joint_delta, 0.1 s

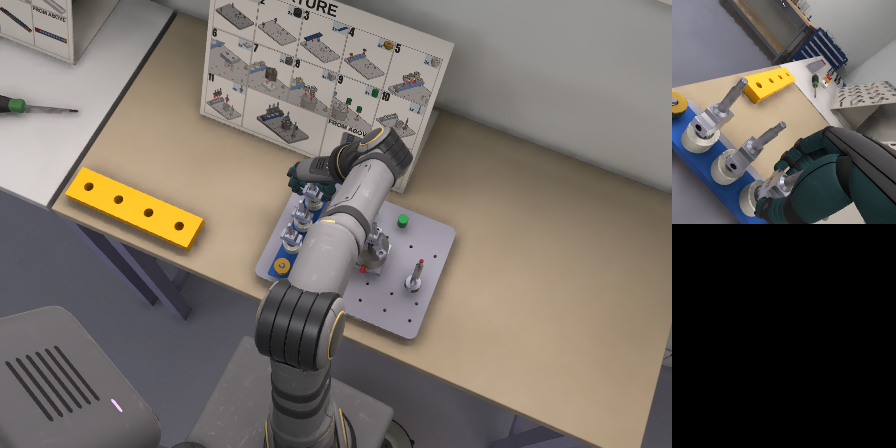R joints -36 17 -30 103 50 71 -109, 421 176 92, 0 1 -100, -9 100 1, 29, tips 14 20 105, 18 61 105, 3 61 105. Torso joints 476. Base. Camera 9 -63 1126, 34 16 -93, 44 -90 1

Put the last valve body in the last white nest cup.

R500501500500500500500487t500501500i500499500m500500501 B500500500
